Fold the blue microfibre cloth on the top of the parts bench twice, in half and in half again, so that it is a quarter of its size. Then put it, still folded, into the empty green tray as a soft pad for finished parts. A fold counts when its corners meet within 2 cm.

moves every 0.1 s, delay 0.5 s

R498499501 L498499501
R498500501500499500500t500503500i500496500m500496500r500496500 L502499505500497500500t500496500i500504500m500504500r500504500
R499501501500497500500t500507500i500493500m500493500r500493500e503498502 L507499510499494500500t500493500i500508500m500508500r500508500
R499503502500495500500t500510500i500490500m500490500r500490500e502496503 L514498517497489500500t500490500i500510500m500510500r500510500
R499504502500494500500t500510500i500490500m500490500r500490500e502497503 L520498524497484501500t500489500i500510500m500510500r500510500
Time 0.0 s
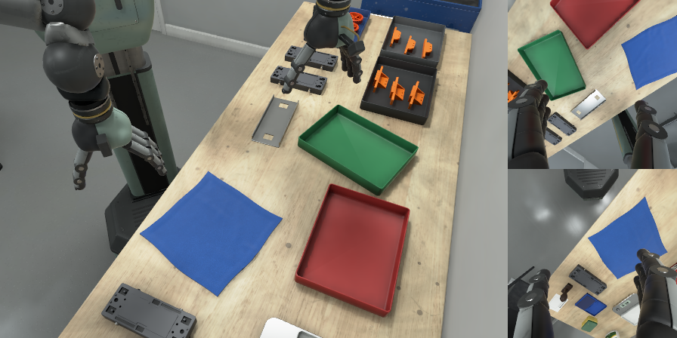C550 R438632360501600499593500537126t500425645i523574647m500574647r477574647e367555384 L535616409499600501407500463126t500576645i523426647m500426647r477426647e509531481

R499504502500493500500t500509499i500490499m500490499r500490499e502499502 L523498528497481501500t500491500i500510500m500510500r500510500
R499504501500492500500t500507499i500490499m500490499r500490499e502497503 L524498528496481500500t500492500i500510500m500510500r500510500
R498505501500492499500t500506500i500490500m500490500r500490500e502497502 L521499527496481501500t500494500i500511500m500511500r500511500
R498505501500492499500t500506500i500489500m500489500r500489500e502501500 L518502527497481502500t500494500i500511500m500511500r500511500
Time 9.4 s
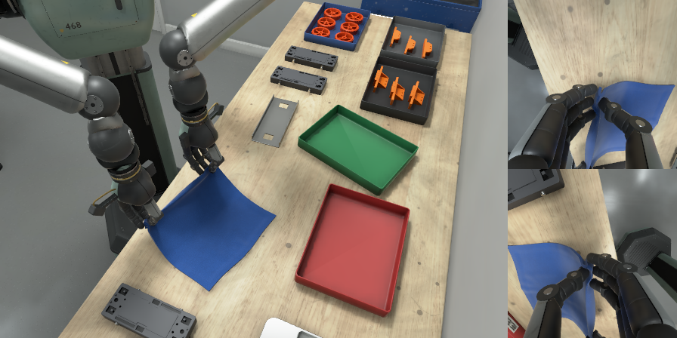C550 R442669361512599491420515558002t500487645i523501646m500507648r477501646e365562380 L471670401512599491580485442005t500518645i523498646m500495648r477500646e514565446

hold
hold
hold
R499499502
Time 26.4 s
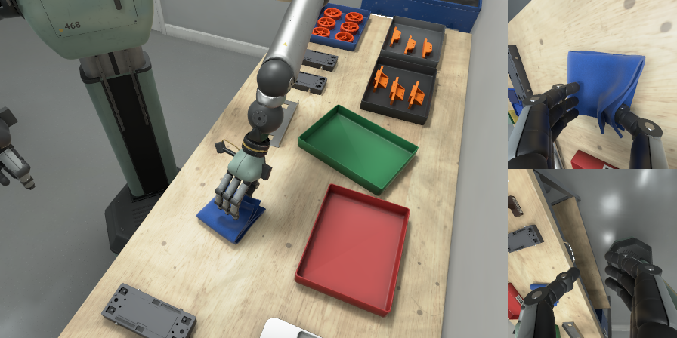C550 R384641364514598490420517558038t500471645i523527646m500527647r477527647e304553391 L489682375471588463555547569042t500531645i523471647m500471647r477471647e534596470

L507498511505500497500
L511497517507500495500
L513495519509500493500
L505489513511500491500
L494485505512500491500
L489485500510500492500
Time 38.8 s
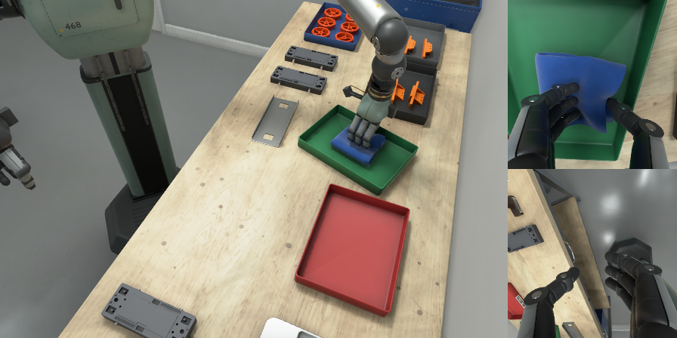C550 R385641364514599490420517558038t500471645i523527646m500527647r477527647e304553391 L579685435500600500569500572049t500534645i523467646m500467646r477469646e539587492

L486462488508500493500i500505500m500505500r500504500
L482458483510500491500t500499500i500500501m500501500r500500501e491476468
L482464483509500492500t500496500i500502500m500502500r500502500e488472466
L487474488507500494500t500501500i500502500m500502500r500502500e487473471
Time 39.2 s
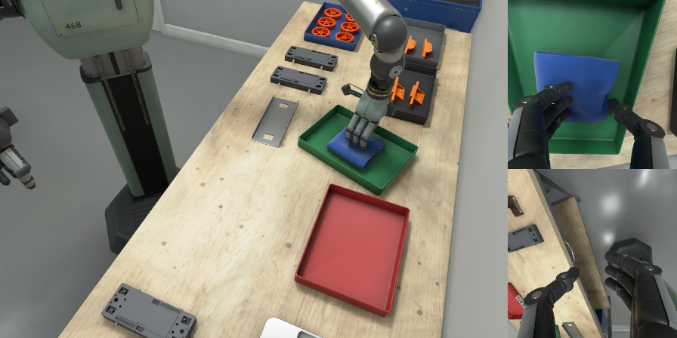C550 R385641364514599490420517558038t500471645i523527646m500527647r477527647e304553391 L577679434503600503569496572051t500532645i523464646m500464647r477463646e538584491

L493486495504500497500r500503500e491484482
Lr500503500
hold
L500499502500500500500
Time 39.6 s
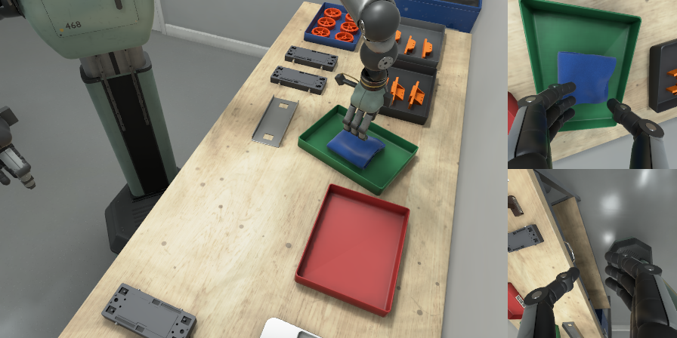C550 R385641364514599490420517558038t500471645i523527646m500527647r477527647e304553391 L571663427515598515568479571046t500531644i523467647m500467647r477466647e535574482

L500501501
L503509505502500497500
L507519510505500495500
L512530515507500494500
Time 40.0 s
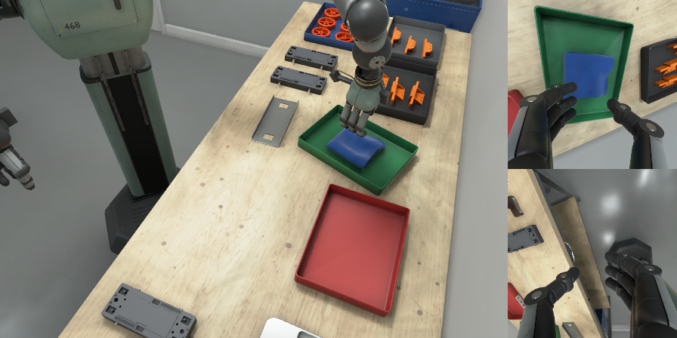C550 R385641364514598490420517558038t500471645i523527646m500527647r477527647e304553391 L570660426517597519567474570046t500532644i523469646m500469647r477469647e533570478

L516537517508500492500
L512534514506500494500
L505525507502500497500
L500517503501500498500
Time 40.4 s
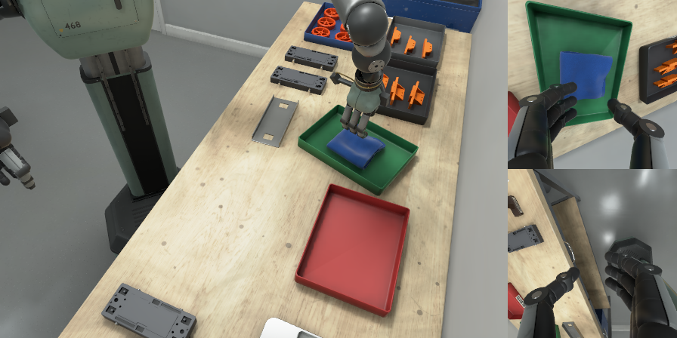C550 R384641364514598490420517558038t500471645i523527646m500527647r477527647e304553391 L573666429522595524566468568046t500532644i523469646m500469647r477469647e533572477

L496511499
L492505494
L489502491e495499488
L490501491
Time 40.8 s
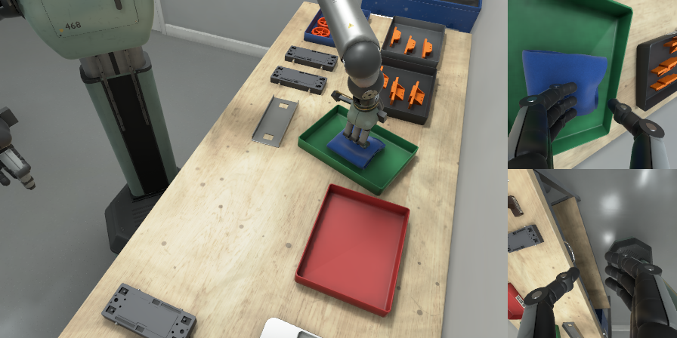C550 R385641364514599490420517558038t500471645i523527646m500527647r477527647e304553391 L578679434528591531563458566046t500532644i523469646m500469647r477469647e533579472

L492500493i500498501m500498501r500498501
L495500497r500497501
Li500497501m500497501
hold
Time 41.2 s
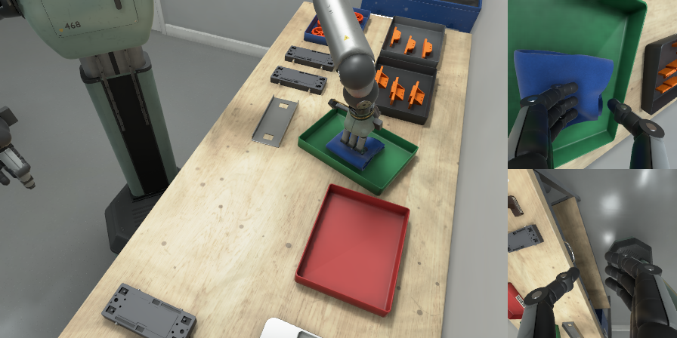C550 R384641364514598490420517558038t500471645i523527646m500527647r477527647e304553391 L575682431529590531562457566044t500532644i523471646m500471646r477471646e532580469

Lm500497500r500497500
L499499500r500496500
L498494500i500496500m500496500
L498487500i500496501
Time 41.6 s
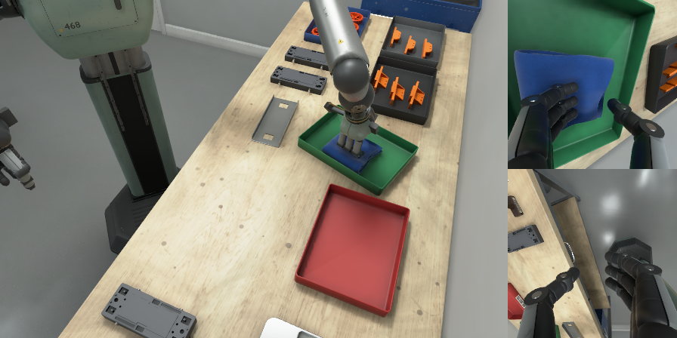C550 R384641364514599490420517558038t500471645i523527646m500527647r477527647e304553391 L573682430529590531562457566044t500532644i523470646m500470647r477470647e532580467

L498478500499500501500
L496468498497500503500i500501500m500501500r500501500
L493459495493500507500
L490455493490500510500m500502500r500502500
L491461493490500509500e501483517
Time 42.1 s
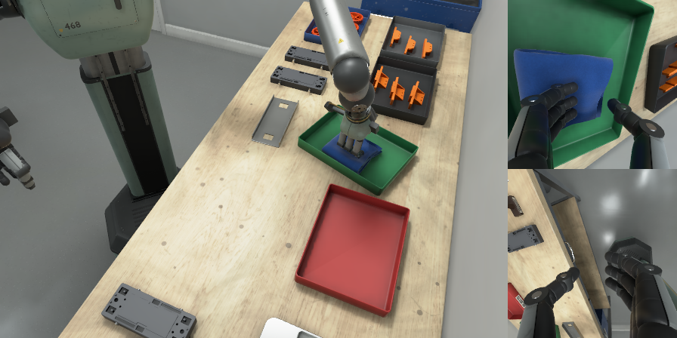C550 R384641364514599490420517558038t500471645i523527646m500527647r477527647e304553391 L573680429529591531563458565046t500532644i523469647m500468647r477468646e532579468

L493473495493500506500e499487509
L496485497496500504500e499494502
L498495499
hold
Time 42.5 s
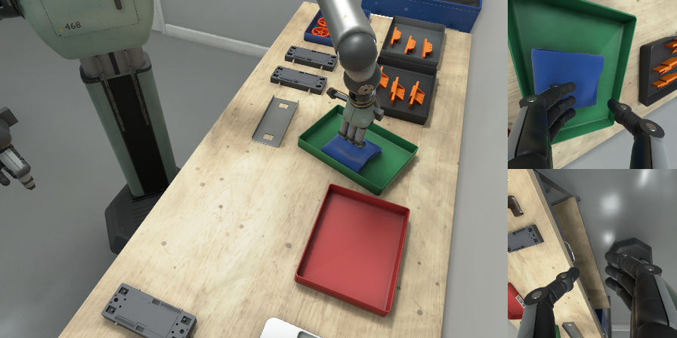C550 R384641364514599490420517558038t500471645i523527646m500527647r477527647e304553391 L571666427522595524565467568047t500532644i523468647m500468647r477468647e533572477

hold
hold
hold
hold
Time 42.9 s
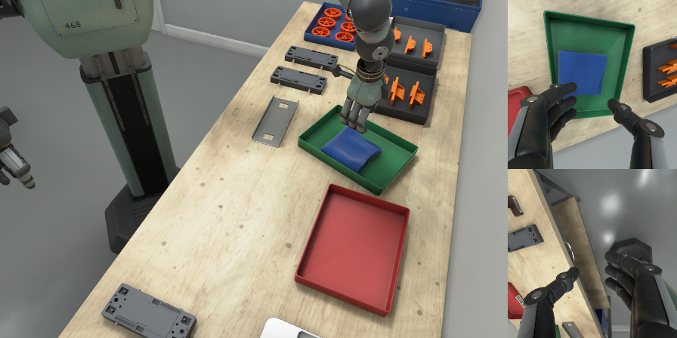C550 R384641364514599490420517558038t500471645i523527646m500527647r477527647e304553391 L569656425514598515568480571046t500532644i523468647m500469647r477469647e533568480

hold
hold
hold
hold
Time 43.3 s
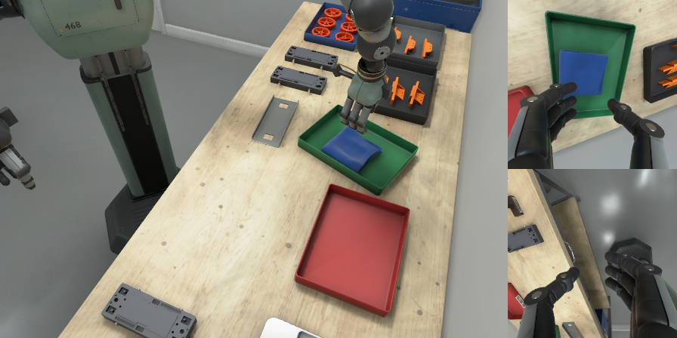C550 R385641364514598490420517558038t500471645i523527646m500527647r477527647e304553391 L569656425514598515568480571046t500532644i523468647m500469647r477469647e533568480

hold
hold
hold
hold
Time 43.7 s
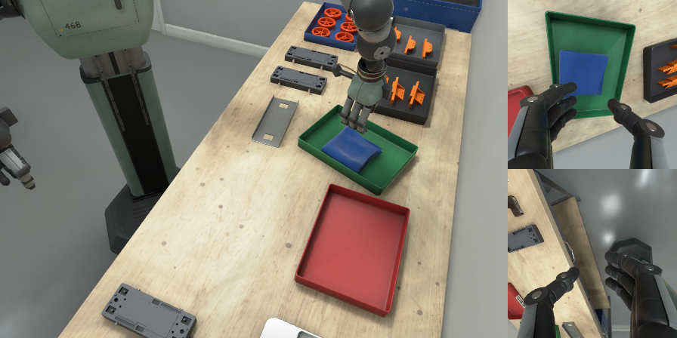C550 R385641364514599490420517558038t500471645i523527646m500527647r477527647e304553391 L569656425514598515568480571046t500532644i523468647m500469647r477469647e533568480

hold
hold
hold
hold
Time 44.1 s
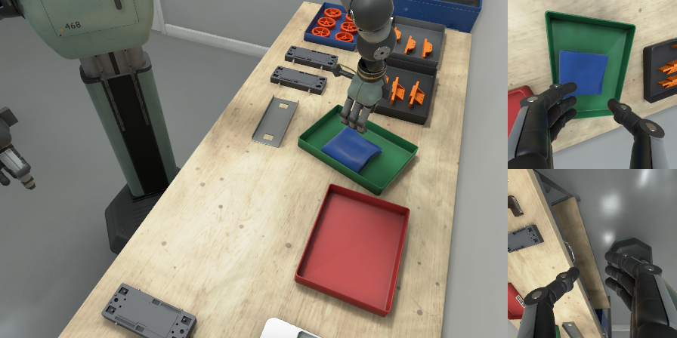C550 R385641364514599490420517558038t500471645i523527646m500527647r477527647e304553391 L569656425514598515568480571046t500532644i523468647m500469647r477469647e533568480

done
